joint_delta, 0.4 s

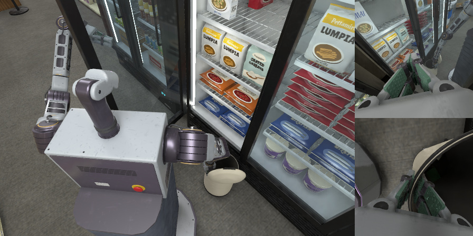R joints 33 24 -110 32 -83 23 -8, 384 -356 322, 0 2 -100, 36 -93 -2, 10. L joints 63 32 -14 71 -71 103 -53, 652 232 1234, -3 -93 -37, -100 3 0, 0. Torso joints 330. Camera -332 -284 1805, 63 11 -76, 11 -99 -5

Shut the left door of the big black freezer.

R494587462599457452575490 L500500500500500501500500
